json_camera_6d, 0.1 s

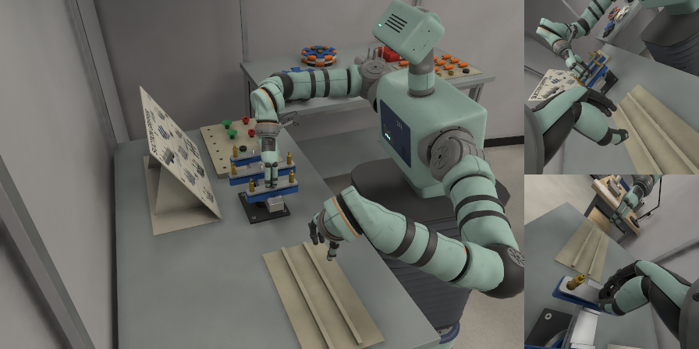R 25 14 1039, 2 81 59, -5 59 -81, 19, tips 12 23 105, 19 55 106, 4 55 105. L 129 151 829, 2 81 58, 31 55 -78, 36, tips 13 -15 104, 18 -64 105, 3 -63 105. Base. Camera 750, -3 -81 -58
{"right": {"position": [0.025, 0.014, 1.039], "rotation": [0.999, 0.009, -0.053, -0.048, 0.589, -0.807], "gripper": 0.019, "thumb": [0.012, 0.023, 0.105], "index": [0.019, 0.055, 0.106], "middle": [0.004, 0.055, 0.105]}, "left": {"position": [0.129, 0.151, 0.829], "rotation": [0.951, -0.199, 0.236, 0.308, 0.550, -0.776], "gripper": 0.036, "thumb": [0.013, -0.015, 0.104], "index": [0.018, -0.064, 0.105], "middle": [0.003, -0.063, 0.105]}, "base": [0.000, 0.000, 0.000]}

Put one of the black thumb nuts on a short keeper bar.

{"right": {"position": [0.025, 0.015, 1.040], "rotation": [0.979, 0.100, -0.179, -0.204, 0.575, -0.792], "gripper": 0.004, "thumb": [0.013, 0.034, 0.103], "index": [0.018, 0.050, 0.104], "middle": [0.004, 0.051, 0.104]}, "left": {"position": [0.129, 0.151, 0.829], "rotation": [0.951, -0.199, 0.236, 0.308, 0.549, -0.777], "gripper": 0.036, "thumb": [0.013, -0.015, 0.104], "index": [0.018, -0.064, 0.105], "middle": [0.003, -0.063, 0.105]}, "base": [0.000, 0.000, 0.000]}
